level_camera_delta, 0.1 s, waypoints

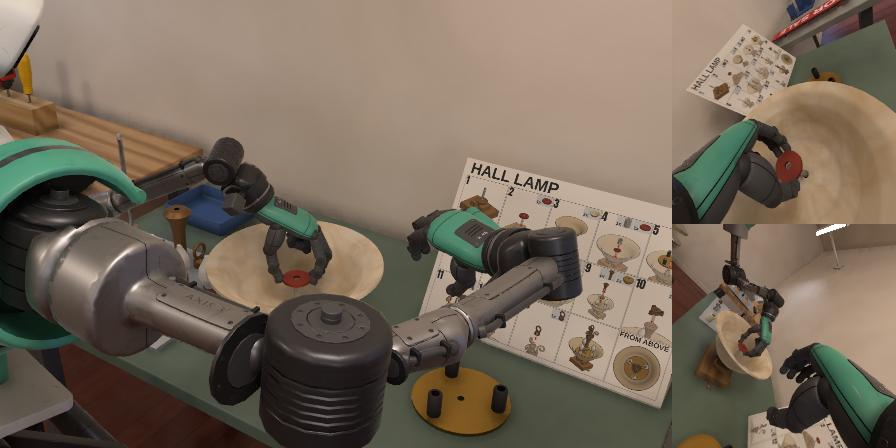R 138 510 827, -10 82 57, -62 -50 60, 50, tips 15 14 125, 21 79 125, 5 79 125, -13 80 121, -27 81 110. L -56 640 1016, 2 100 -3, -100 1 -6, 39, tips 15 -19 124, 24 -73 126, 6 -73 125, -10 -43 56, -22 -42 50. Base. Camera 1504, 1 47 88, 100 -1 0

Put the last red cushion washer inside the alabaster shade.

R500500500501501499501t500500500i501501500m500500500l500500500 L500502500502500501485t501486497i499507499m500507498r500500500l500500500 B500500500
